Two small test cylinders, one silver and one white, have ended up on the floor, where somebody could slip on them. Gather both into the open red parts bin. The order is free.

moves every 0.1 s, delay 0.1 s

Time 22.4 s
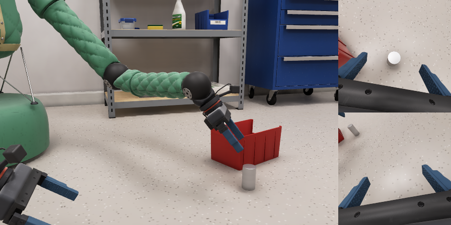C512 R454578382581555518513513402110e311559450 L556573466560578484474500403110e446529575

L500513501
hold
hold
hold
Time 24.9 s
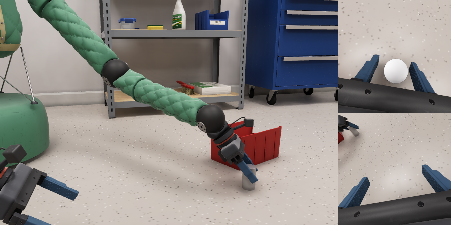C512 R454577382581555518513513402110e311559450 L566595463560578483472500404053e448524561

L500498501500500500460
L499498500500500500490
L499498500500500500490
L500498500500500500490
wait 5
L500485500
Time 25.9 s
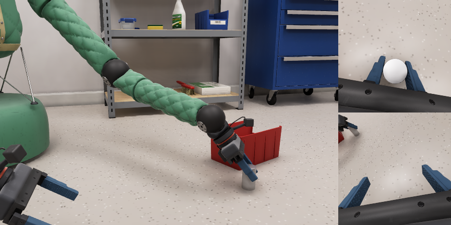C512 R454577382581555518513513402110e311559450 L566595463560578483472500404039e448524561

L500469500
L500453500
L500446501500499500500e505497509
L500441504500493500500e504497503
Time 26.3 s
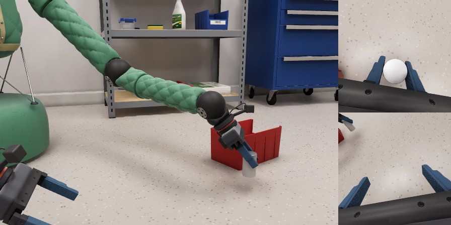C512 R454577382581555518513513402110e311559450 L566582463560578483473500404039e450524565

L501444510500486500500
L502452522500482500500
L502462534500480500500
L501478543500480500500
